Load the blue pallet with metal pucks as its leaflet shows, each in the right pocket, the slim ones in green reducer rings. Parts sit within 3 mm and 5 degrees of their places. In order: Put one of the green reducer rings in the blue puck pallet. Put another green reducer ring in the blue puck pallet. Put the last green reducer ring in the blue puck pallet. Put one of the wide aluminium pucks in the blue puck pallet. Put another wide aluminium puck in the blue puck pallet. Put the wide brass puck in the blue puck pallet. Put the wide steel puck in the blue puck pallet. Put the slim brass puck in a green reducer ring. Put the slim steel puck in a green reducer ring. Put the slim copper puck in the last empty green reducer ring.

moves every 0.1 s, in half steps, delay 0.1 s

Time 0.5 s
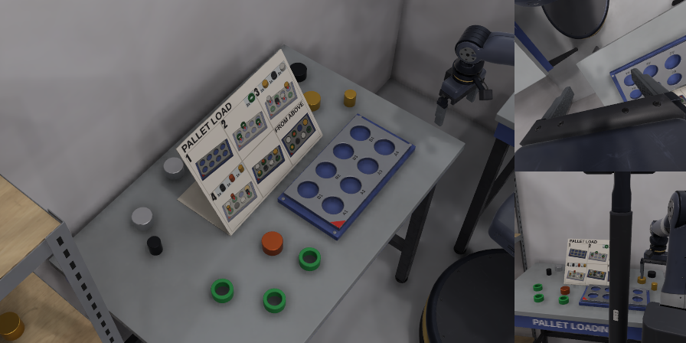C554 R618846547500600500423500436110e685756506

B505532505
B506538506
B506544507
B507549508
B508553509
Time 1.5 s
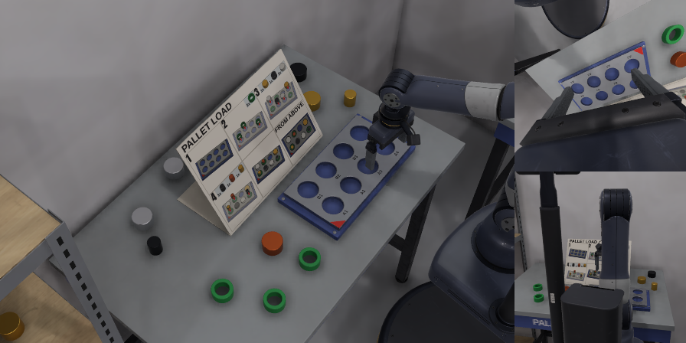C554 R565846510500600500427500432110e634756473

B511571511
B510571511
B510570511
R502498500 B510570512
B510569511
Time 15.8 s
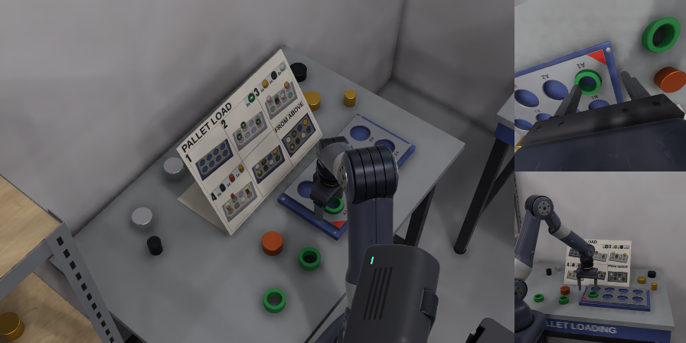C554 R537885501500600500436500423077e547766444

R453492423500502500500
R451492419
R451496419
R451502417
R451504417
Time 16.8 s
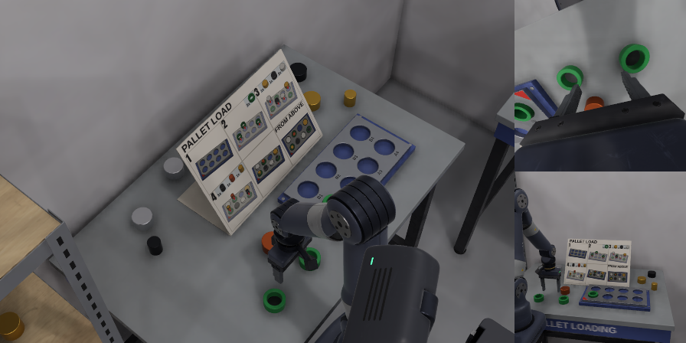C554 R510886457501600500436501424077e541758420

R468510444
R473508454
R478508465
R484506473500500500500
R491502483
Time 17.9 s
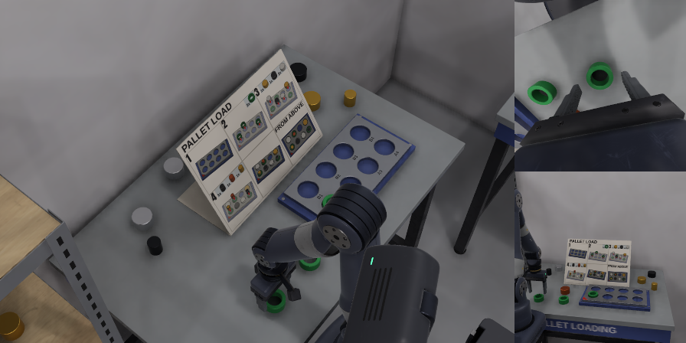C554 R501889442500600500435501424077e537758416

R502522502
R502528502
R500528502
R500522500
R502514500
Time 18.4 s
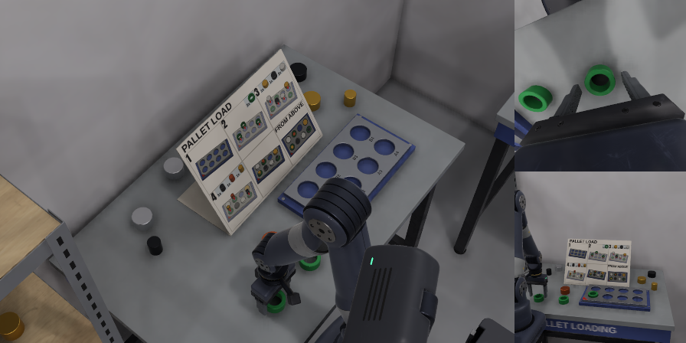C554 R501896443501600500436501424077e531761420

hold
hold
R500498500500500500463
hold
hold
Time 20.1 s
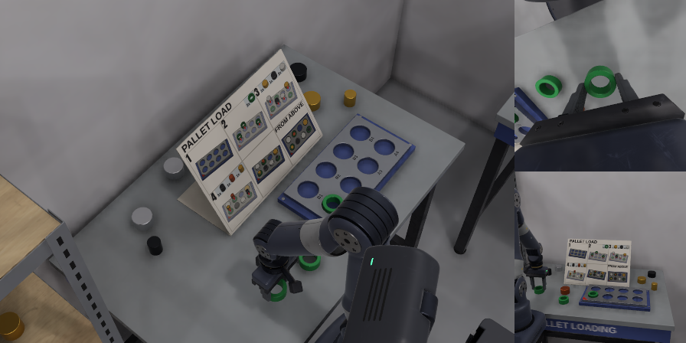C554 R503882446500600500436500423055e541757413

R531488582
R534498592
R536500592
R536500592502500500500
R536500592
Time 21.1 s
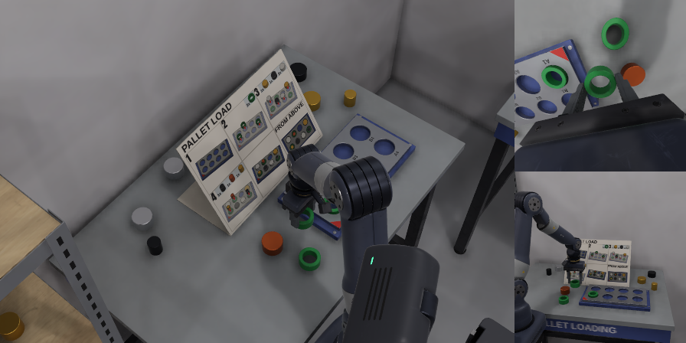C554 R521879494500600500436500424055e542762434

R534500590
R534500588
R534500588
R534500588
R535500586
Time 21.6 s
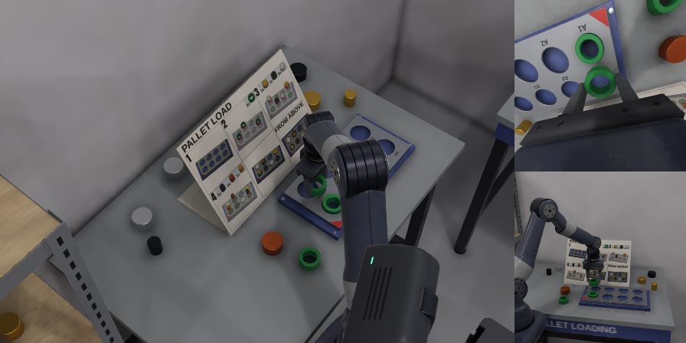C554 R531879519500600500436500424055e544769450

R531500576
R528504566
R521514549
R514524531
R507526514
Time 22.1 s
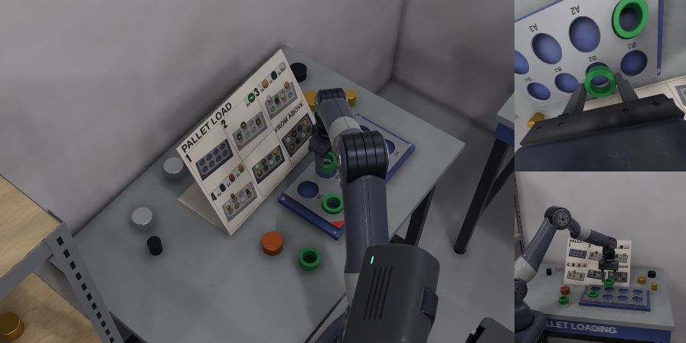C554 R538881537500600500436500424055e547779463

R502522502
R500512498
hold
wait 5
R500496498
hold
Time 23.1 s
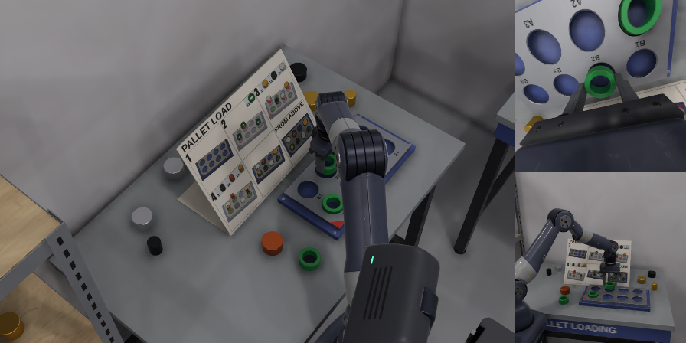C554 R539885538500600500436500424055e547782466

R500498498
hold
R500502498
R498506496
R498510496
R498514496
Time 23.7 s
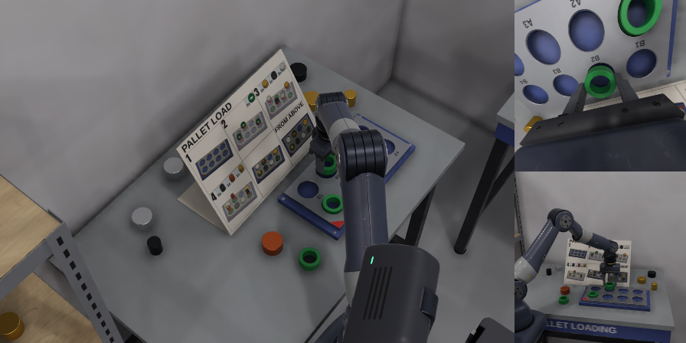C554 R539886538500600500436500424055e547782466

R500514498
R500514498
R500512498
R500510498
R500508500
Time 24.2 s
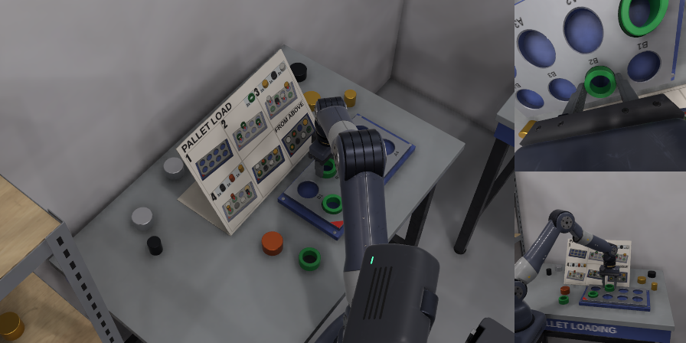C554 R539890537500600500436500424055e546783468

R500506500
hold
hold
hold
R500500498500500500521
hold
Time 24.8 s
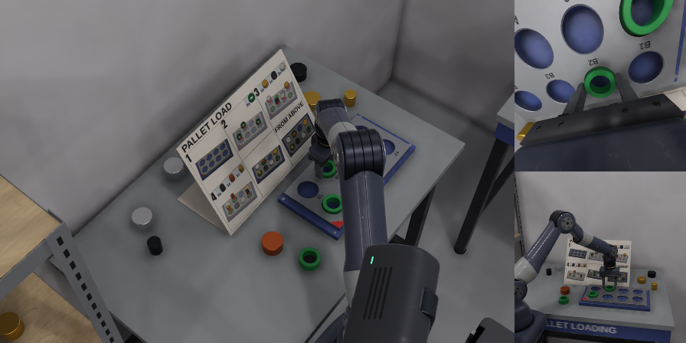C554 R538892537500600500436500424055e546784469

hold
R502498498
hold
hold
R500494498
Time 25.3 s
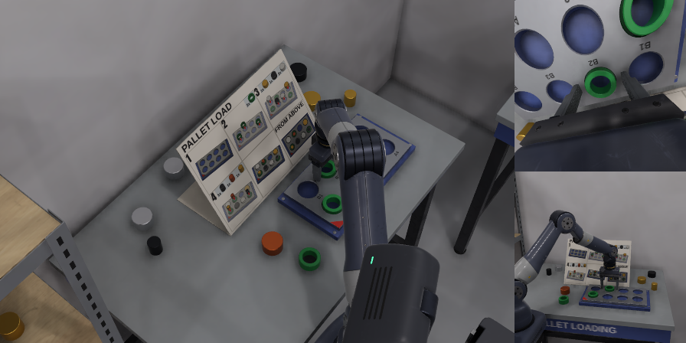C554 R539892537500600500436500424076e546784469

R500486498
R500476500
R500472500
R500478498
R500488498
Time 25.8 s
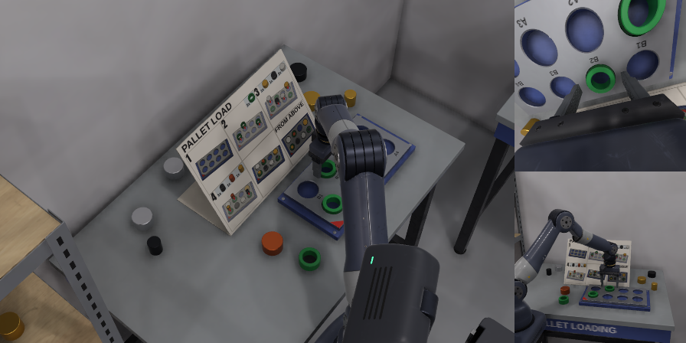C554 R539887537500600500436500424076e547782467

hold
hold
hold
R499498486
R496494472
R491488455
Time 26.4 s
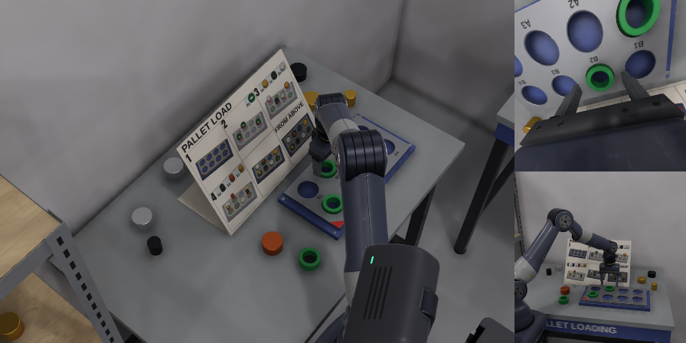C554 R538886536500600500436500424076e547781466

R488488441
R487484425
R484484411
R480486405
R480492403
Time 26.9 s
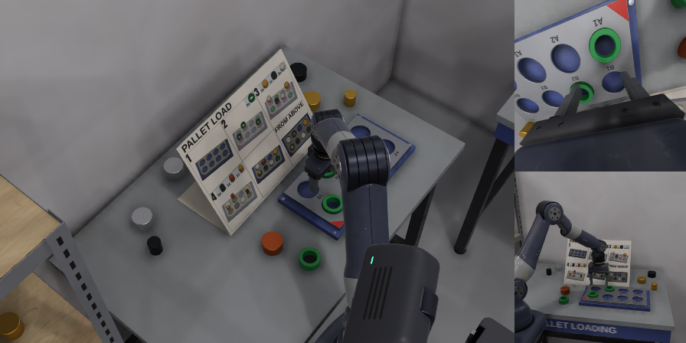C554 R535883519500600501436501424076e545771453

R480498403
R482506405
R482514407
R482520411
R483522419
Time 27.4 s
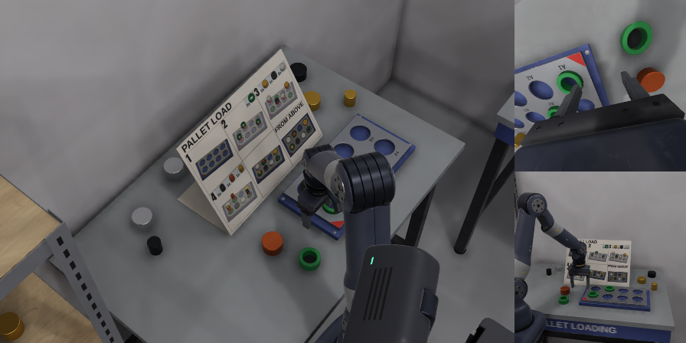C554 R529883492500600501436501424076e544763437

R486520431
R490516443
R491514453
R492510465
R496506476
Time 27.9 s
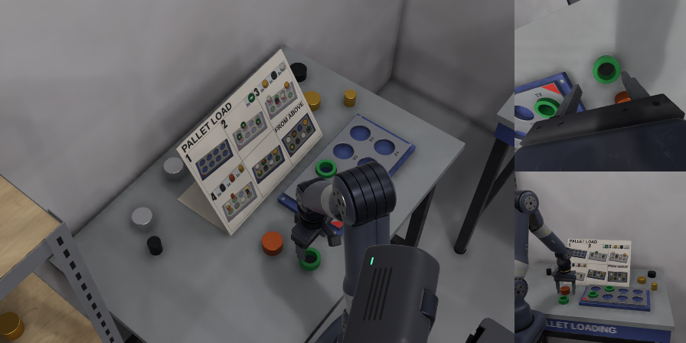C554 R525889474500600501436501424076e543760429

R497504486
hold
hold
hold
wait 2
R502500502
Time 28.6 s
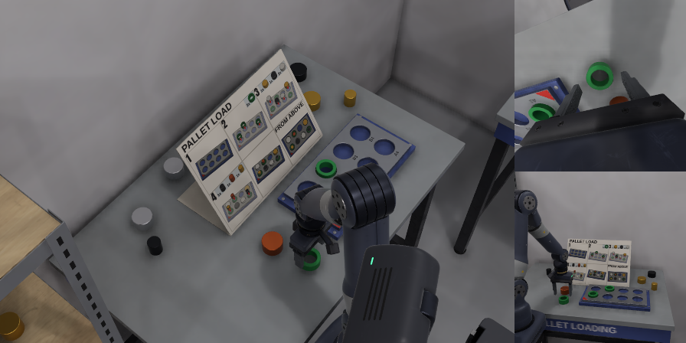C554 R524890471500600500436500424076e543760428

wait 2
R500500500
hold
R500502500
R500508500
R500516498
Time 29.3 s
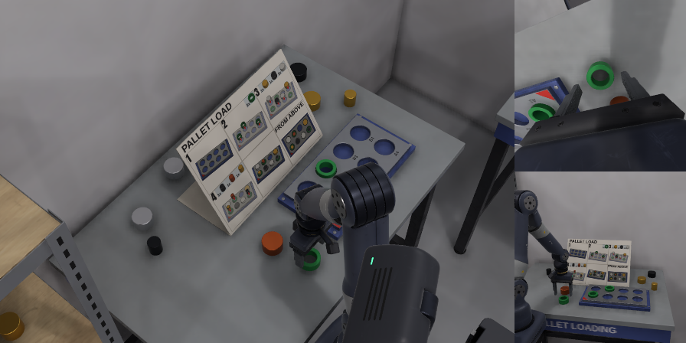C554 R524890471500600500436500424076e543760429

R500522498
R500526500
R502524500
R502518500
hold
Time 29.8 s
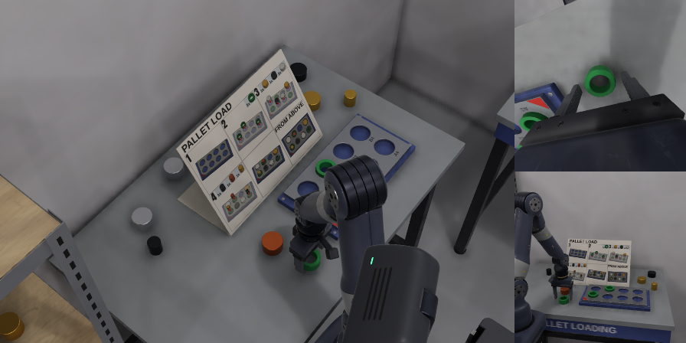C554 R524896471500600500436500424076e540763435

R500502500
R500500500500500502464
hold
hold
hold
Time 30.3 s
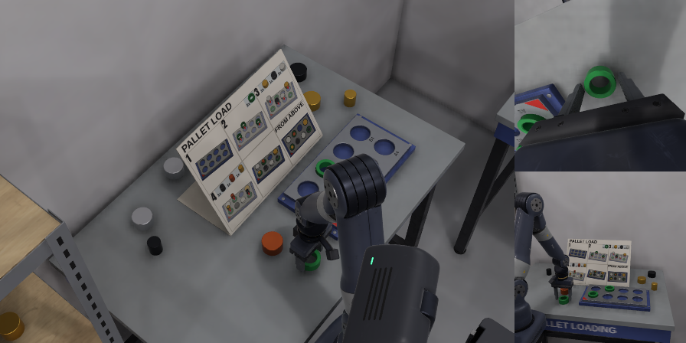C554 R524897471499600500436500424061e540763436

hold
hold
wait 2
R502486498
R502472498
R500456498500502500500
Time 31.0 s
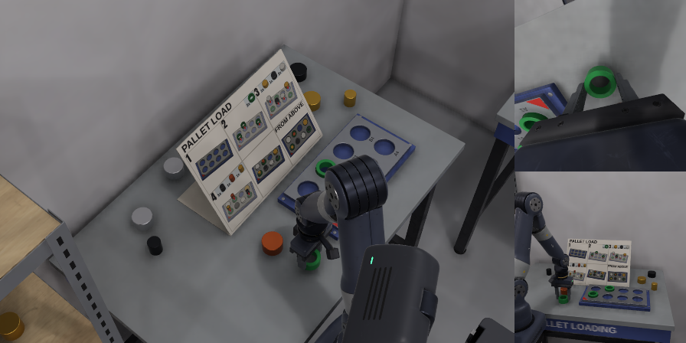C554 R524895471499600500436500424055e540763435

R502444502500504498500
R511436517500504498500
R524438536500506500500
R538460559500510500500
R549486575500512500500
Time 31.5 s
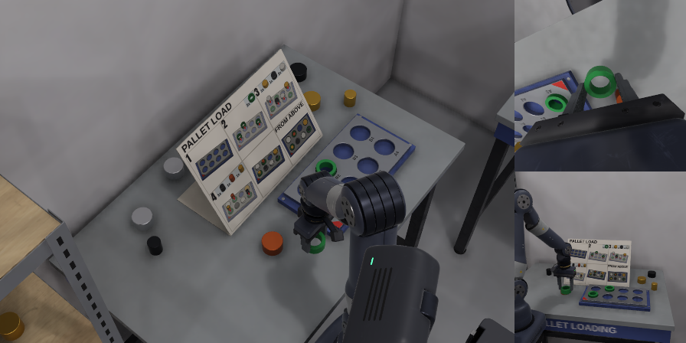C554 R528880476500600501432500427055e546758423

R555500584500514500500
R553500582500514498500
R553500582500516498500
R553500580500516498500
R553500582502516500500
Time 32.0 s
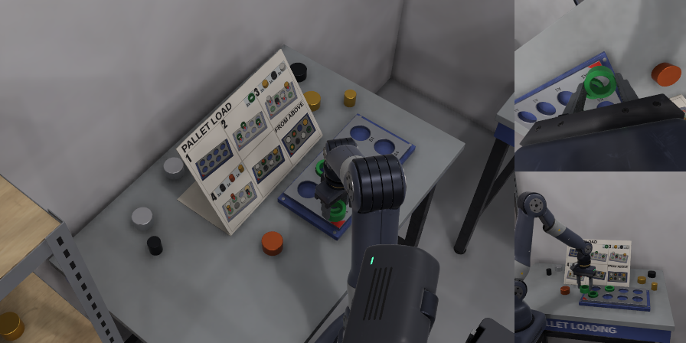C554 R543879499500600500422500437055e549762436

R553502584502518500500
R553502582500518498500
R553500582500518498500
R551498579502518500500
R553498580502516500500
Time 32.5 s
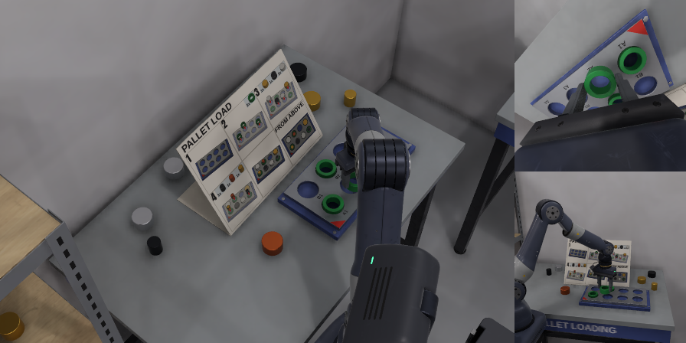C554 R559879524500600500412500452055e556772455

R553498580500514498500
R553500578500514498500
R551500577502512500500
R549498575502510500500
R546500567502508500500
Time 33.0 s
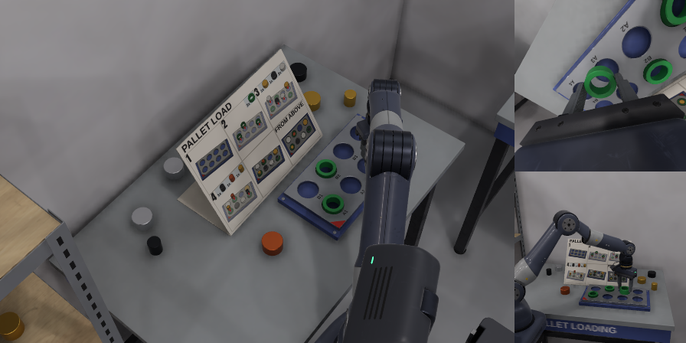C554 R572879543500600499407500462055e561782467

R538504559
R529514544500502498500
R518524527500502498500
R507526512
R502520502
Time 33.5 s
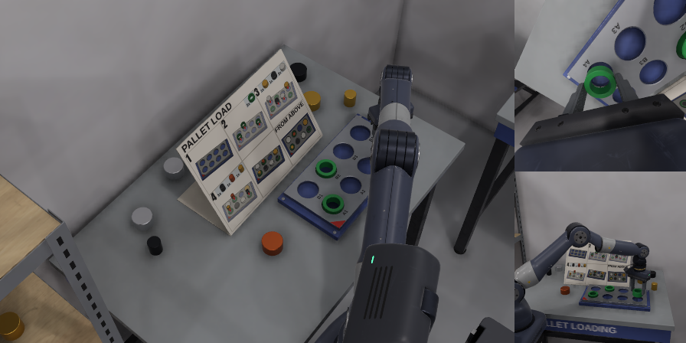C554 R581883556501600499406500466055e566796477

R500510498
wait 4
R498498498
R498498496
hold
hold
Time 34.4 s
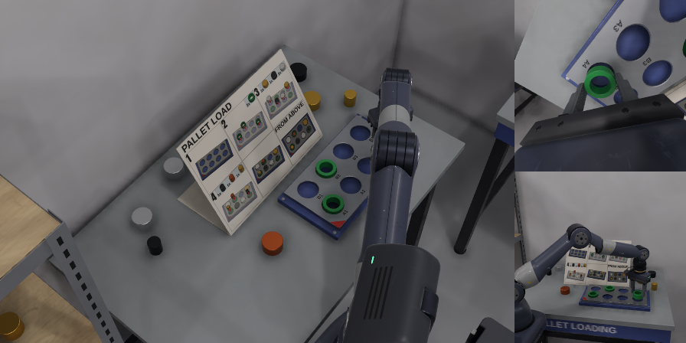C554 R581886556501600500406501466055e567797478

hold
R498502500502502502500
R498508500
R498510498502500502500
R498512498
R500512498
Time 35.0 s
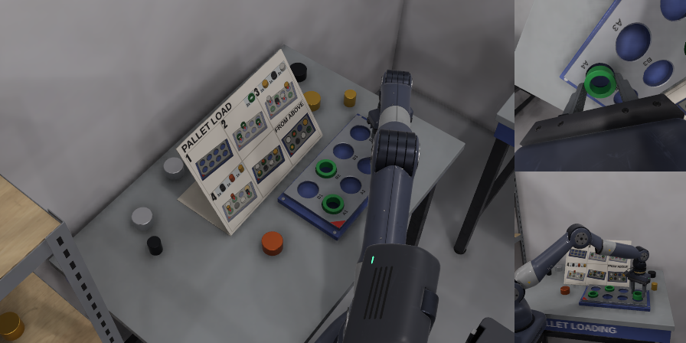C554 R580887556499600501406500466055e567797478

R500512498
R500510498
R500510498
R500512498
R498512500
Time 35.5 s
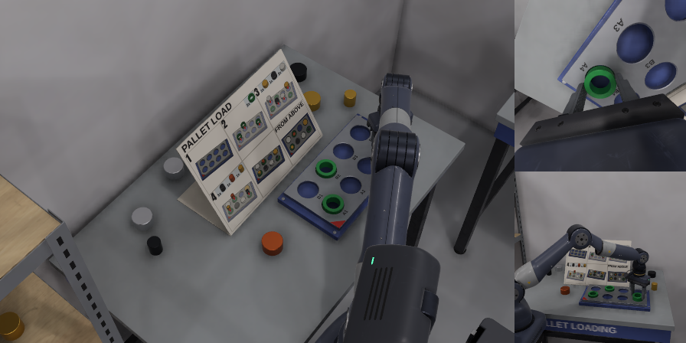C554 R580890556499600501406500466055e567798479

hold
R498506502
hold
hold
R498496500
R498490498
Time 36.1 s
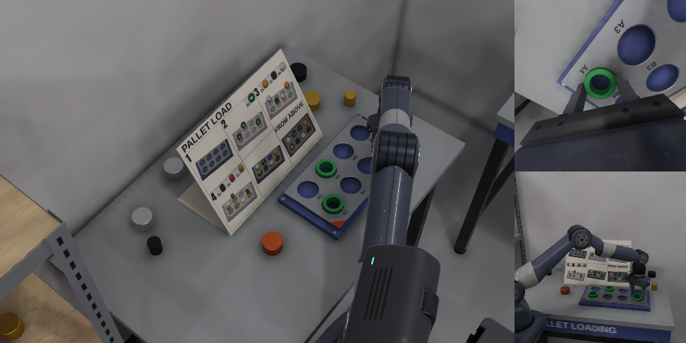C554 R580891555499600500406500466055e567799479

R498486500494500498500
R500484500488500495500
R500490498484500495500
R500490496484500493500
R500494498482500493500
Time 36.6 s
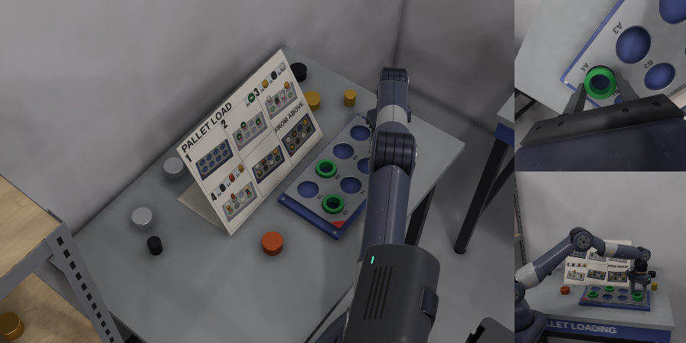C554 R580888556503600491406500466055e566801481

R500496498484500495500
R500498498490500497500
hold
hold
hold
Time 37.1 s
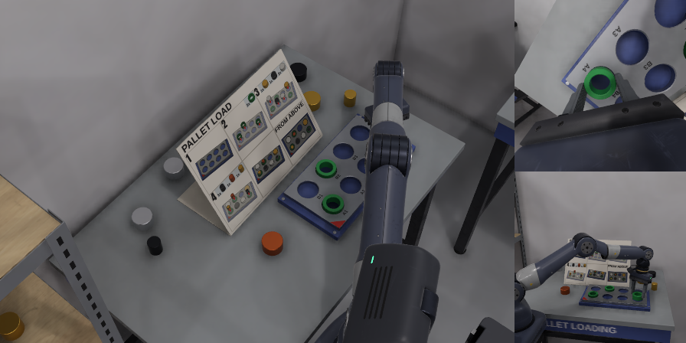C554 R580888556506598482406499466055e565809485

R498502500
R498506502
hold
hold
hold
hold
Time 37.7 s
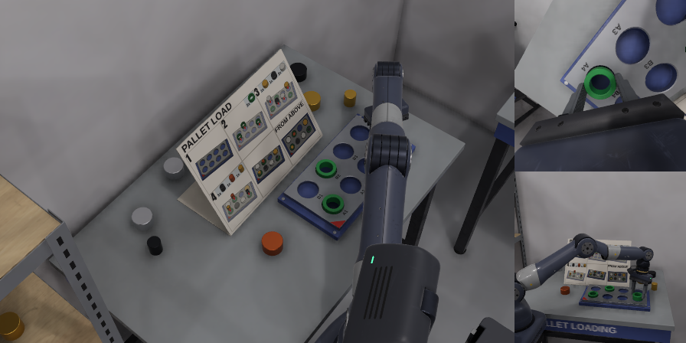C554 R580889556506598482406500466055e565810486

hold
R500500496
hold
R500498498
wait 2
R500500498
R500502498
R500504498
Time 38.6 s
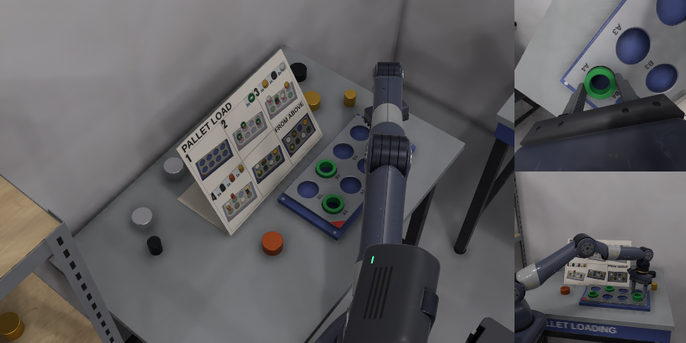C554 R580889556506598482406500466055e565810485

R500504498
R500504498
R500504498
R500504498
R500502498
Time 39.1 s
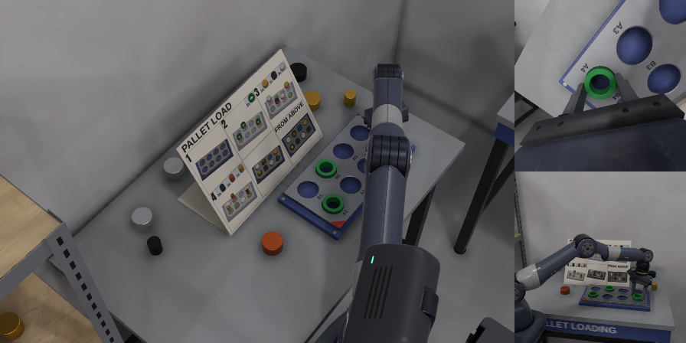C554 R580891556506598482406499466055e565810486

hold
R500500498
hold
hold
R498498498500500500521
hold
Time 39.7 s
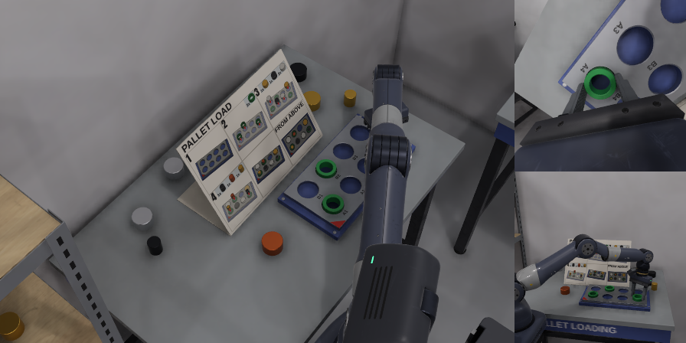C554 R580891556506598482406499466055e566811486

hold
R500498498
hold
hold
R500496498
R500490498
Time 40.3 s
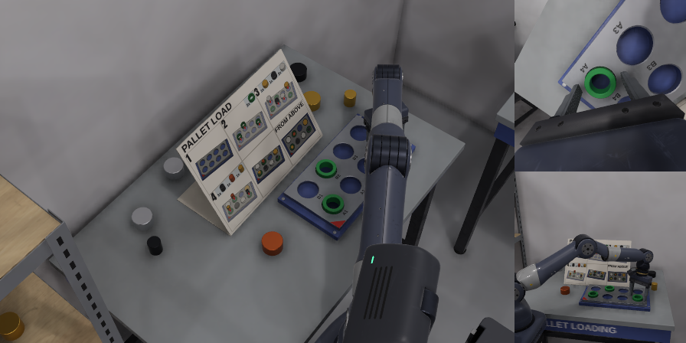C554 R580891556506598482406499466076e565811486

R500482498
R500474498
R500472498
R500480498
hold
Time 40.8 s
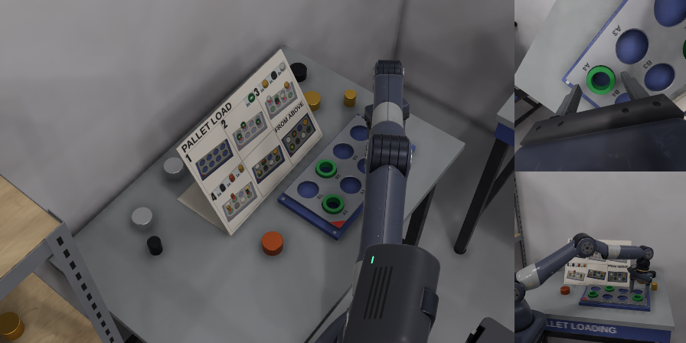C554 R580887556506598482406499466076e565809485

hold
hold
R491498489
R481494477
R468492464
R457490455502498500500
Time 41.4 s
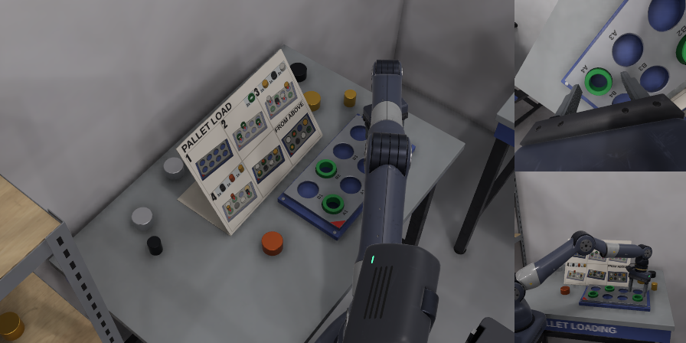C554 R578886554506598482406499466076e564805484

R448488443
R440486432502498500500
R434486430502496502500
R432486430502496502500
R432486430502496502500
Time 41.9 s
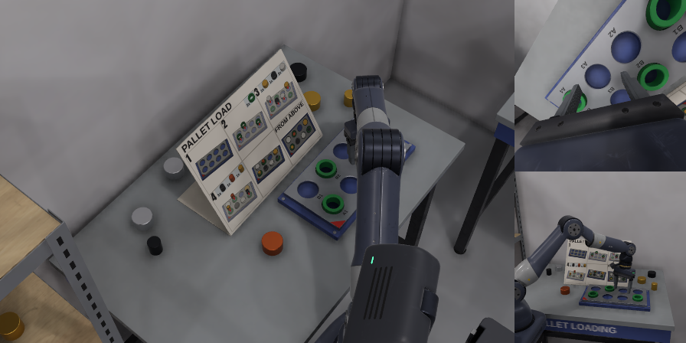C554 R563883538506599484407500464076e557787472

R434486430504494504500
R434486430504494504500
R432488428504492504500
R430490431504492504500
R430490433504492504500
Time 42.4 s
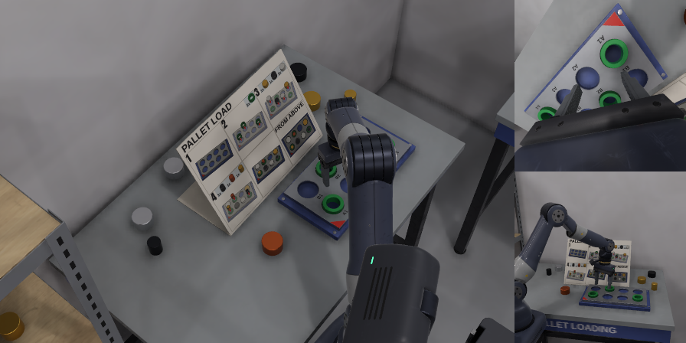C554 R545880519504599488409499459076e549773457

R428490435506492504500
R426492435506492504500
R426494437506490504500
R426496437506490506500
R424496439506490506500
